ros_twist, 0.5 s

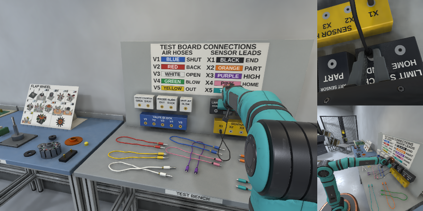R 834 -62 191, 77 -9 -64, 12 99 0, 13. Base. Camera -167 163 563, 93 14 -33, 14 -99 -1

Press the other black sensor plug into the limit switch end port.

twist: {linear: {x: 0.012, y: -0.001, z: 0.002}, angular: {x: 0.00, y: 0.00, z: 0.00}}
gripper: {position: 0.000}
cmd_vel: {linear: {x: 0.000, y: 0.000}, angular: {z: 0.000}}
